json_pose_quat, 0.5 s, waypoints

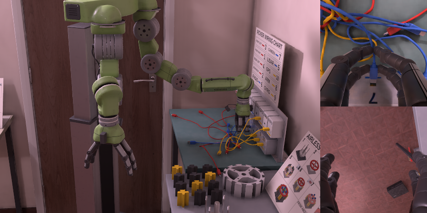R 296 -618 265, 0 0 -100, 100 7 0, 126, tips 18 -74 147, 18 74 147, -18 74 147, -18 -74 147. L 568 287 51, 3 1 -100, -42 91 0, 0, tips 18 6 147, 18 -8 148, -18 -12 146, -18 13 146. Base. Camera 847 -1629 918, -33 87 -37, 93 36 1
{"right": {"position": [0.296, -0.618, 0.265], "rotation": [0.001, -0.682, -0.732, 0.000], "gripper": 0.126, "thumb": [0.018, -0.074, 0.147], "index": [0.018, 0.074, 0.147], "middle": [-0.018, 0.074, 0.147], "ring": [-0.018, -0.074, 0.147]}, "left": {"position": [0.568, 0.287, 0.051], "rotation": [0.014, -0.218, 0.976, 0.003], "gripper": 0.000, "thumb": [0.018, 0.006, 0.147], "index": [0.018, -0.008, 0.148], "middle": [-0.018, -0.012, 0.146], "ring": [-0.018, 0.013, 0.146]}, "base": [0.000, 0.000, 0.000]}

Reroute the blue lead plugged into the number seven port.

{"right": {"rotation": [0.001, -0.682, -0.732, 0.002]}, "left": {"position": [0.563, 0.284, 0.067], "rotation": [0.010, -0.190, 0.982, 0.003], "thumb": [0.018, 0.008, 0.147], "index": [0.018, -0.008, 0.146], "middle": [-0.018, -0.008, 0.146], "ring": [-0.018, 0.008, 0.146]}}
